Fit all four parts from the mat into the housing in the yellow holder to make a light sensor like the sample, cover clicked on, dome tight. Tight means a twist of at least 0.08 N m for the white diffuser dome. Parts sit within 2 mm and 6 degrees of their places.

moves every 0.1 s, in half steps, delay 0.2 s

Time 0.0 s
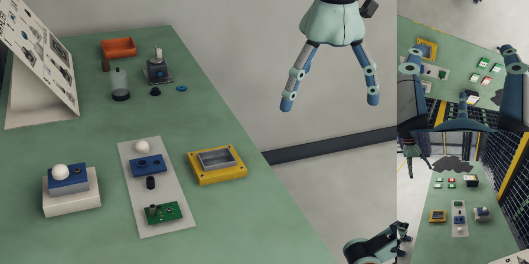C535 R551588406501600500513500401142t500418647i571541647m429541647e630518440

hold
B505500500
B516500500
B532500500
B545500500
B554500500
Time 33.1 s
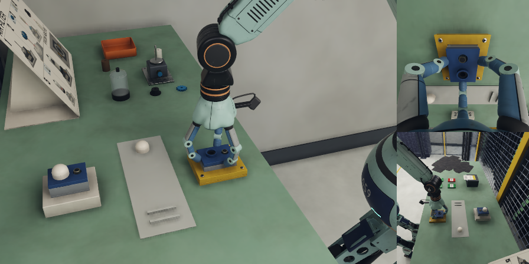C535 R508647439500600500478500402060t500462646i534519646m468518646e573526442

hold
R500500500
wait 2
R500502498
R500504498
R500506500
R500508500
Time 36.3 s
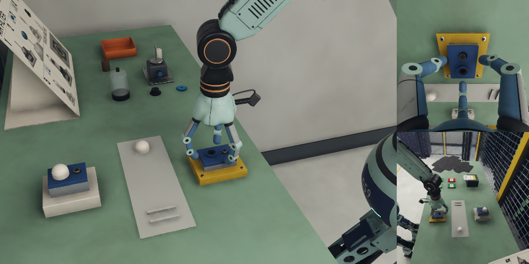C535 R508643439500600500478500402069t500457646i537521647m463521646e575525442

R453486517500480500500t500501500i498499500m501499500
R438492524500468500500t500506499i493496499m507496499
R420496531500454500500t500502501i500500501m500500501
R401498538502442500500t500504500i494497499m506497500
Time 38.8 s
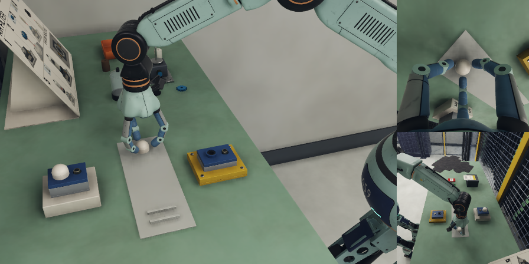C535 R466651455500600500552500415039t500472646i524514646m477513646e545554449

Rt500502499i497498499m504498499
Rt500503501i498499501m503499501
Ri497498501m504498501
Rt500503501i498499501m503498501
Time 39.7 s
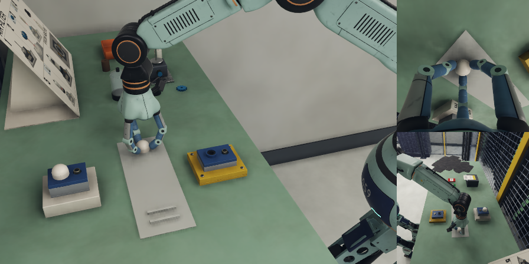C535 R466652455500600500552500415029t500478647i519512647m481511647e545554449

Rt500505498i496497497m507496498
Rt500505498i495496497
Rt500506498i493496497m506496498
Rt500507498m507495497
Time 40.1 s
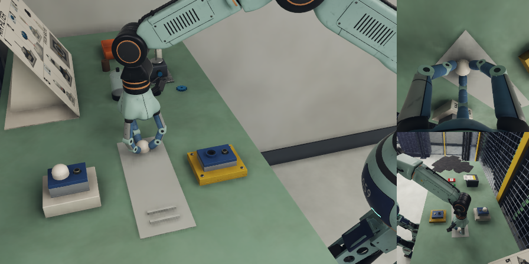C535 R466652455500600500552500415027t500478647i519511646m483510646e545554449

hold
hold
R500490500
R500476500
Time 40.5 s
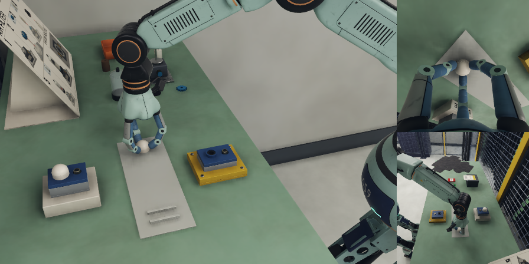C535 R466652455500600500552500415026t500478647i519511646m483510646e545554449

R500456500500498500500
R504444500500494500500
R508446497500490500500t500506497i494495497
R516460493500484500500
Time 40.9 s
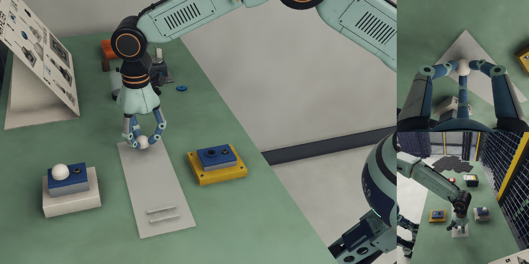C535 R466645455500600500553500415026t500478647i519511646m483510646e547551449

R531472486500476500500
R545480481500470498500
R560486476500462498500
R572492471500456500500
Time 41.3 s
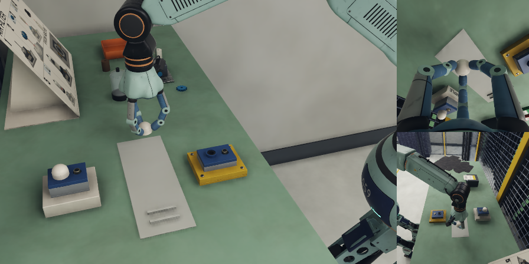C535 R471637453500600500565500424026t500478646i519510646m483510646e553543447

R589496462500446500500i493495497m507495497
R603500455500438498500t500508497i492494496m509494496
R603502457502440498500t500509497i491493496
R589504464500452500500t500509496i490493495m510493495
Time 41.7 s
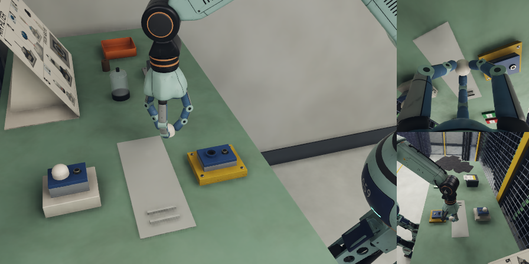C535 R488636446500600500588500452026t500478646i519510646m483510646e567530444

R568508472500470498500
R545514481500488498500
R525516490t500508497i492495496m508494496
R508514497t500506498i494496497m506495497
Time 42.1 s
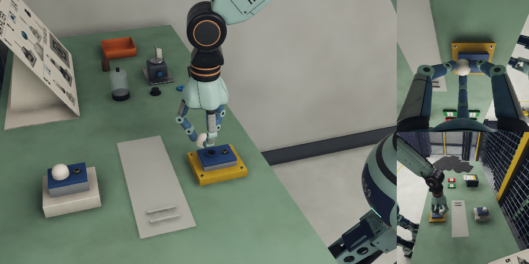C535 R505637439500600500598501481026t500478646i519510646m484510646e577524442

hold
hold
R500500500
hold
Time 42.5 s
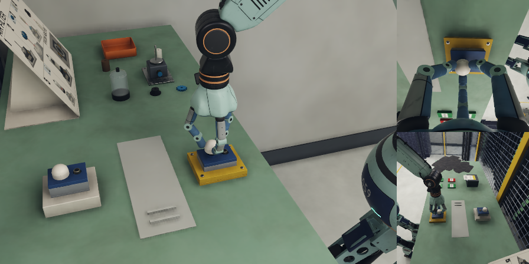C535 R507639438500600500598500481026t500478647i519510646m483509646e576524442

hold
R500502500
R498504500
R498506500
R500508500
R500508500
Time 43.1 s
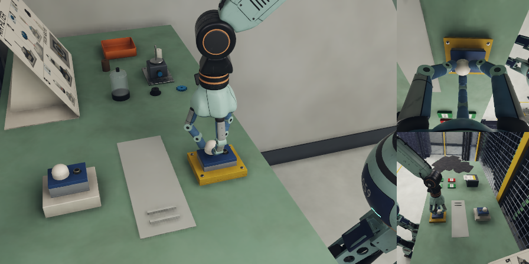C535 R507640438500600500598500481026t500478647i519510646m483509646e576524442

R500506500
R500504500
R500504500
R500504500
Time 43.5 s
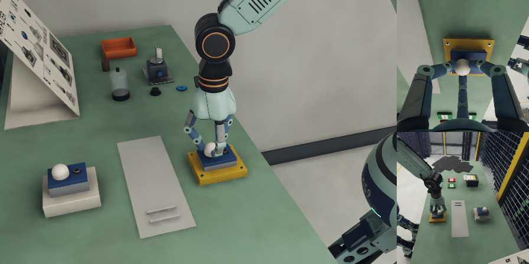C535 R507642438500600500598500481026t500478647i519510646m483509646e575525442

R500504500
R500504500
hold
Rt501508497i493495497m506495497
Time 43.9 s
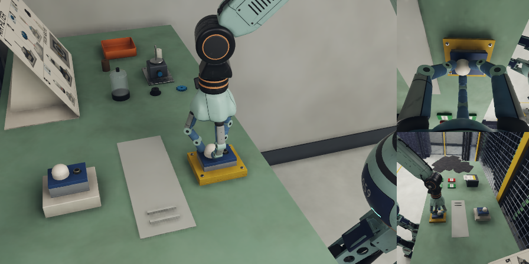C535 R507642438500600500598500481026t500478647i519510646m483509646e575525442

Ri492494496m507494496
Rt501510496i491494496m508493496
R500502500500512500500t501512495i488492494m512491493
R500502500500534500500t501513495i487491494m513490493
R500502500500560500500t501513495
R500502500498586500500t501513494
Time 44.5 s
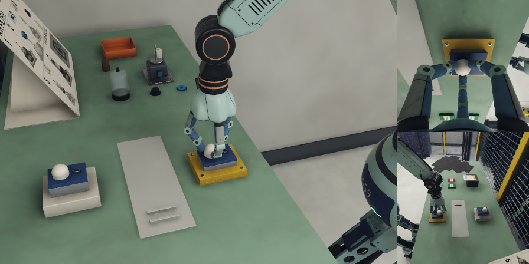C535 R507642438500600500595500470025t500478646i519509646m484509646e575525442

R500502500498602500500
R502502500500604500500t501512495
R502502500500604500500
R500502500498606500500
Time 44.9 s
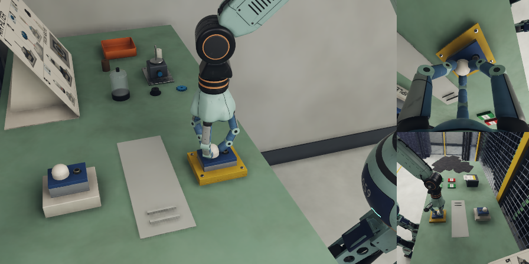C535 R507642438499600500554501416025t500478646i518509646m483509646e575525442

R500502500498608498500
R502502500498606498500
R502502500498604500500
R504502500498604500500
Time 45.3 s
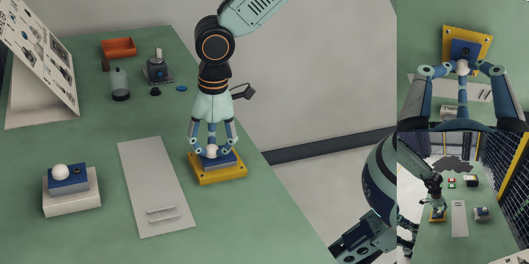C535 R507642438500600500478500402025t500478646i518509646m483509646e575525442

R504502498498606500500
R502504498498606498500t501513495
R502504498498604498500
R504502498498606500500
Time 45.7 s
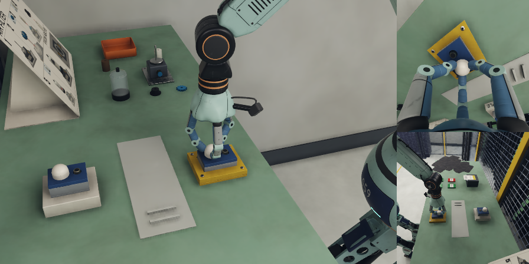C535 R507642438500600500416500446025t500478646i518509646m483509646e575525442

R504502498500604500500
R502504498498606500500
R502504498498606500500
R502502496498606500500
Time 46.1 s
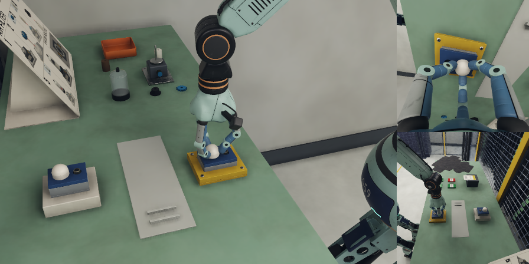C535 R507642438499600500402499521025t500479646i518510646m483509646e575525442

R502504496498604500500
R500504496498606500500
R500504496498606500500
R500504496498606500500
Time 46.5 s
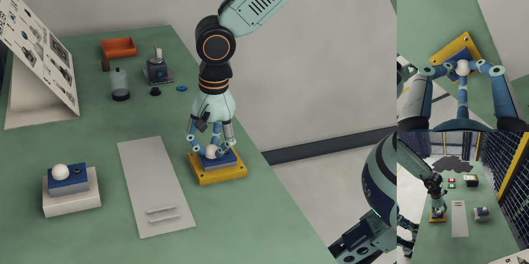C535 R507642438500600500446499584025t500479646i518510646m483510646e575525442

R500502496498606500500
R500502498498606500500t501511495i487490493
R500504498498606500500
R500504498498604500500
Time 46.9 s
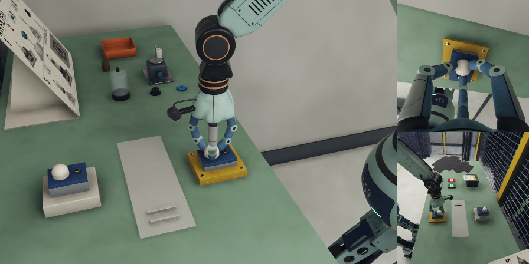C535 R507642438500600500522500598025t500479646i518510646m483510646e575525442

R498502498500606500500
R498502498500604500500
R498504498498590500500t500506498i493495497m506495497
R500504498498564500500t500501500i499500500m500501500
